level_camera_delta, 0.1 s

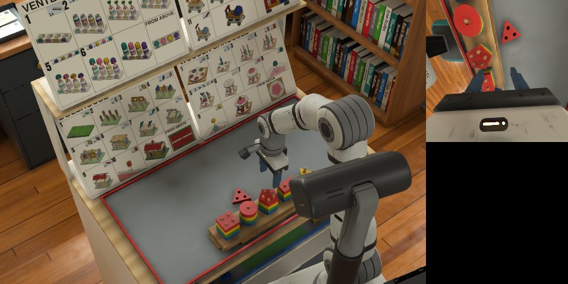R 127 1340 1085, 0 100 0, -48 0 88, 60. Base. Camera 2299, -2 74 68, 100 3 0

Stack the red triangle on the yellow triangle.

R442516507500517500501 B500500500
